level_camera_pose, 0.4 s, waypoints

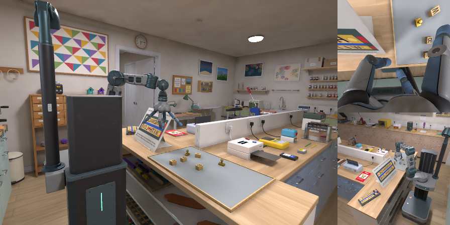R -38 224 1065, -1 100 1, -22 0 -98, 25, tips 0 -22 157, 124 0 138, 0 22 157, -124 0 138. Base. Camera 417, 0 13 99, 100 -3 0
R491556516499600501478500402025t500500500i500500500m500500500r500500500 B500500500

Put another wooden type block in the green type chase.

R517567509500600500466500406025r501500500
